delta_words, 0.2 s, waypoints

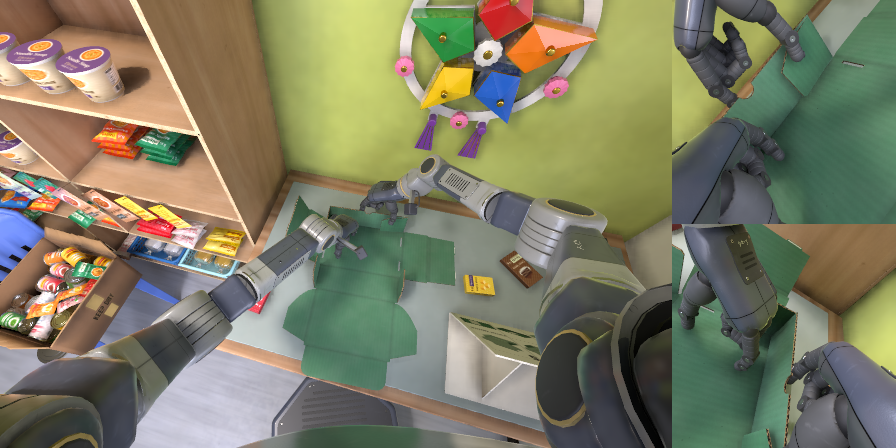R 120 725 494, -3 100 -6, -92 0 40, 50, tips 18 2 124, 14 90 125, 6 44 74, -10 40 66, -22 39 60. L 29 772 427, 0 100 0, -52 0 -85, 49, tips 15 -2 125, 15 -89 125, 6 -44 74, -10 -40 66, -21 -39 59. Base. Head -6 57. Camera 1638, 0 84 54, 100 0 0

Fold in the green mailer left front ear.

R right 2 near 2 tipaway 1 cw 2 close 2t493503500i502501500m500500501r500500500l500500500 L left 6 down 16 near 7 tipaway 0 open 3t501505500i501504500m500500500r500500500l500500500 B500500500
